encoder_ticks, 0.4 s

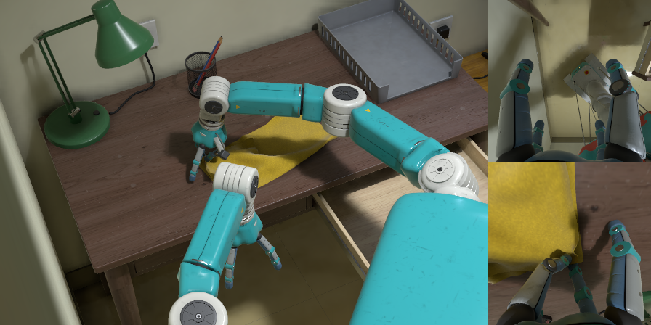R joints 76 53 -56 55 -103 81 -163, 658 -397 777, 22 0 -98, 98 -1 22, 0, tips 0 -5 125, 76 0 122, 0 4 127, -75 0 122. L joints 108 19 -68 82 -79 96 -3, 415 -55 904, 0 0 -100, 0 -100 0, 126, tips 0 73 123, 73 0 123, 0 -73 123, -73 0 123. Torso joints 281. Camera -19 838 2197, 29 -63 -72, -93 -37 -6
2908,2649,1411,2674,873,2966,191,0,0,-5,125,76,0,122,0,4,127,-75,0,122,3276,2267,1270,2984,1145,3141,2010,126,0,73,123,73,0,123,0,-73,123,-73,0,123,281

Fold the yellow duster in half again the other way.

2906,2644,1411,2682,867,2952,203,0,0,9,118,76,0,122,0,-15,116,-75,0,122,3276,2266,1270,2983,1145,3141,2009,126,0,73,123,73,0,123,0,-73,123,-73,0,123,281
